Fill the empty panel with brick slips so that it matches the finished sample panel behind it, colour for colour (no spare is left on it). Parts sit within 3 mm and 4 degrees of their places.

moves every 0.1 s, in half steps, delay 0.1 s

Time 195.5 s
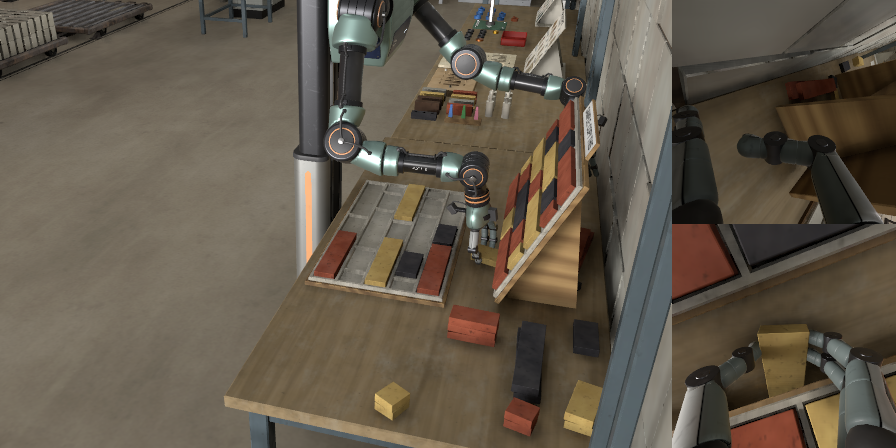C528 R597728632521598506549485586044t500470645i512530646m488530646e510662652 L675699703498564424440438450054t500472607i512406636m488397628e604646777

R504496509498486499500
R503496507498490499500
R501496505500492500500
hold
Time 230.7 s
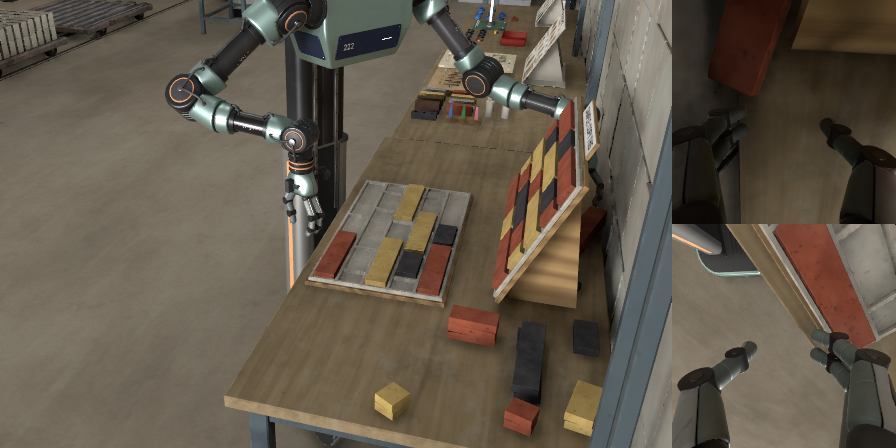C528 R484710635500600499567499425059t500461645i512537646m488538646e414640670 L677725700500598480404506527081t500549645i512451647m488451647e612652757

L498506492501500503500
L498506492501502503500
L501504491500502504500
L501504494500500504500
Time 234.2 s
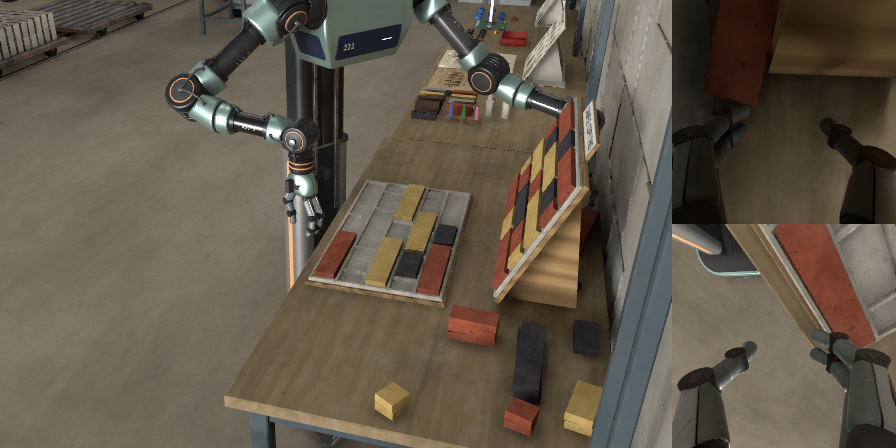C528 R484710635500600499567499425059t500461645i512537646m488538646e414640670 L670725696484596475405492531080t500549645i512454647m488451647e615649753

L513474489482500487500
L518478478481498486500
L518484467483498490500
L514492462486500492500
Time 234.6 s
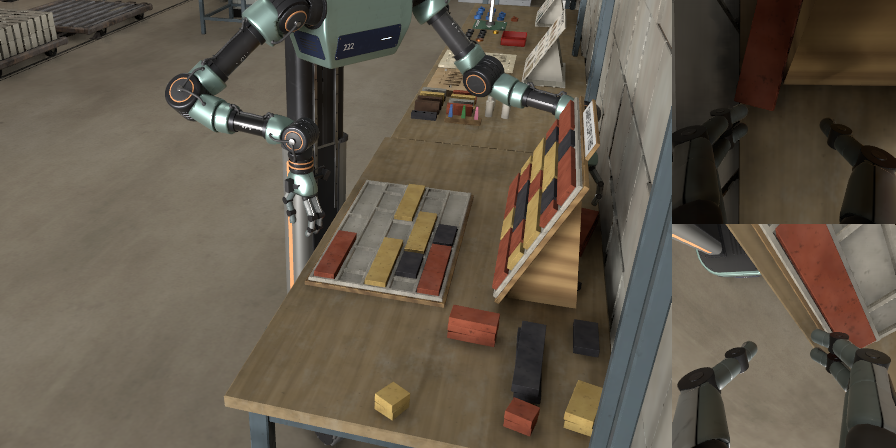C528 R484710635500600499567499425059t500461645i512537646m488538646e414640670 L674720692494593463405506530080t500549645i512452647m488451647e613652759

L511498462488500493500
L505502473
L501502487497500498500
hold
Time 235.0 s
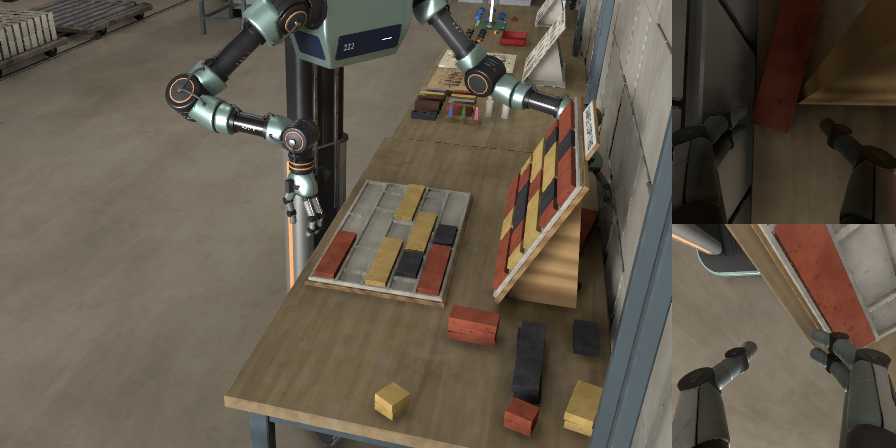C528 R484710635500600499567499425059t500461645i512537646m488538646e414640670 L676721685497591458405511530080t500549645i512452647m488451647e613651755

hold
hold
L499500502
L499504497500498500500
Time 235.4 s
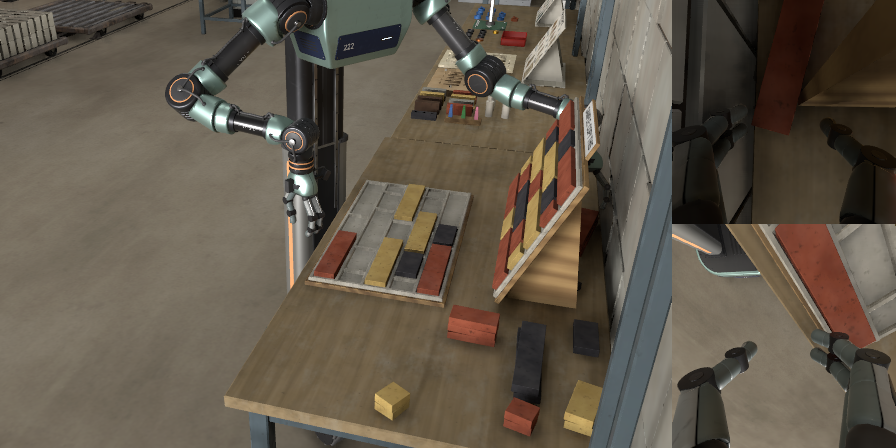C528 R484710635500600499567499425059t500461645i512537646m488538646e414640670 L676721685498590457405512530080t500549645i512452647m488451647e613651755

L499508495
L499508495500498500500
L499508497
L499508497500498500500
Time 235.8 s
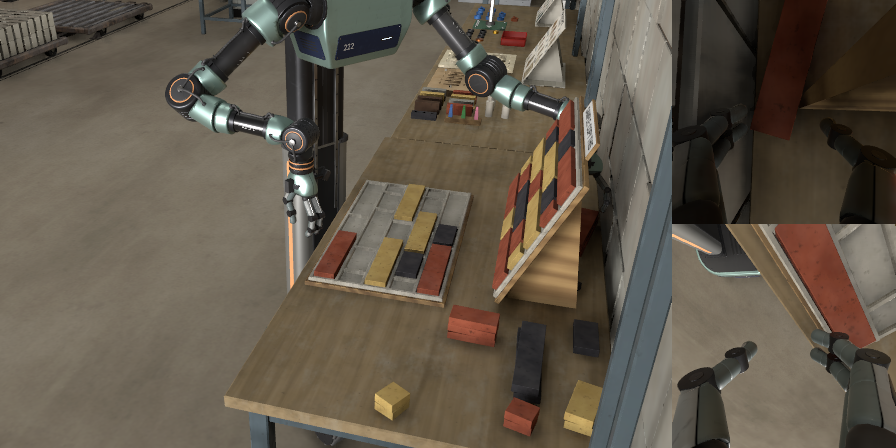C528 R484710635500600499567499425059t500461645i512537646m488538646e414640670 L676723683498590457405511529080t500549645i512452647m488451647e613650753

L498508496500498500500
L498508496500498500500
L498506496
L498508496500498500500
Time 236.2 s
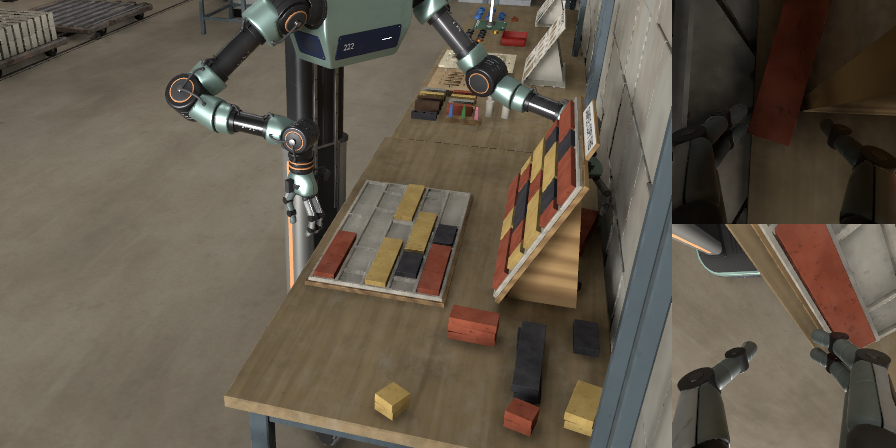C528 R484710635501600499567499425059t500461645i512537646m488538646e414640670 L676725682498590457405511528080t500549645i512452647m488451647e613650751

L498508496
L497510498
L498506499
hold
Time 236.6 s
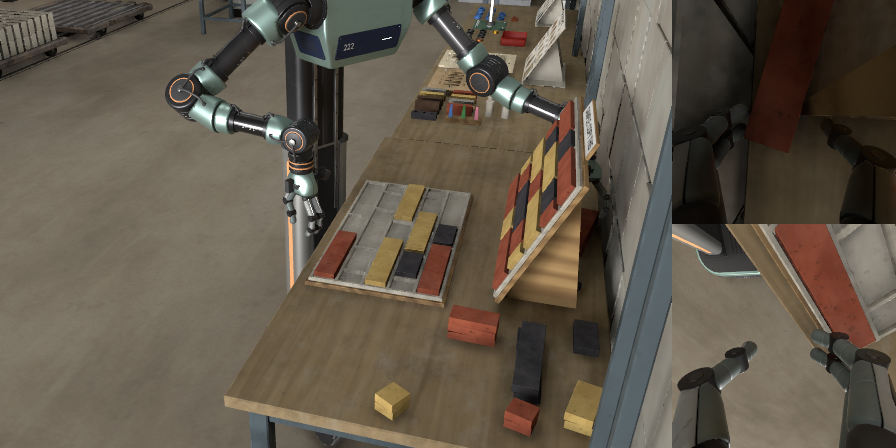C528 R484710635500600499567499425059t500461645i512537646m488538646e414640670 L676727681499590457404511527080t500549645i512452647m488451647e613649750

hold
hold
L498498503500498500500
L496502507502498501500
L492504509502498504500
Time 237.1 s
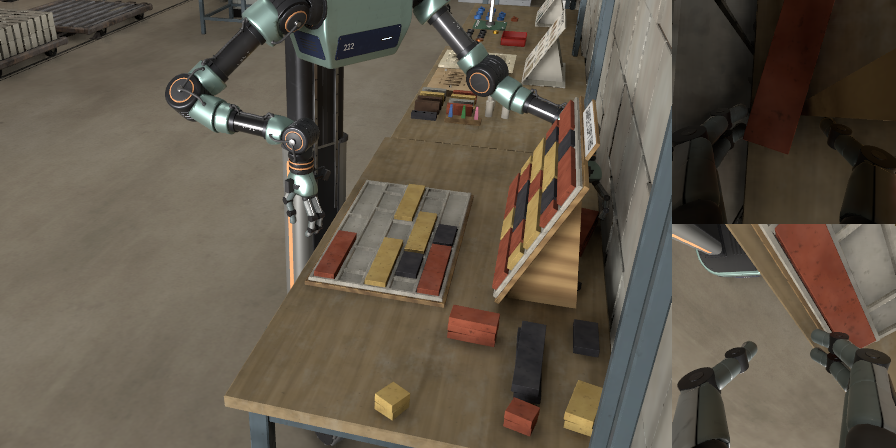C528 R484710635500600499567499425059t500461645i512537646m488538646e414640670 L675727681499590457404511526080t500549645i512452647m488451647e613649749

L491504511502498504500
L492504514m500502500
L493504515502496501500m500505500
L492504516m500507500
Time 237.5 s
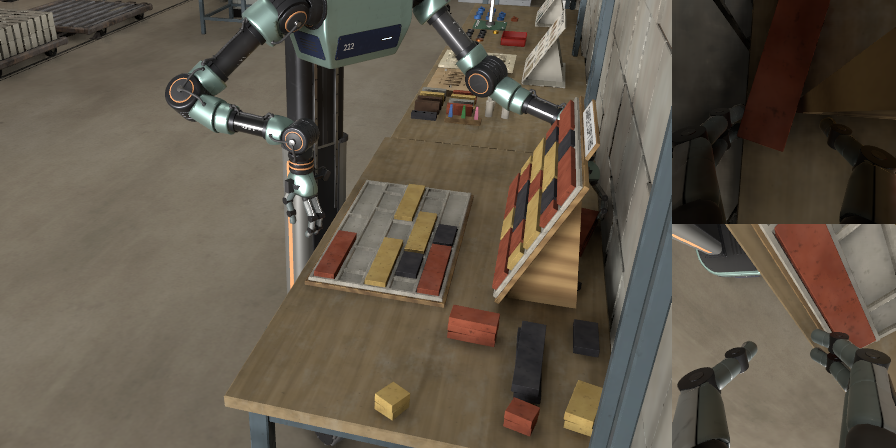C528 R484710635500600499567499425059t500461645i512537646m488538646e414640670 L674728683498591458404510526083t500549645i512451647m488446646e613650750

L493504515501496503500m500508500
Lm500510500
Lm500511500
Lm500512500
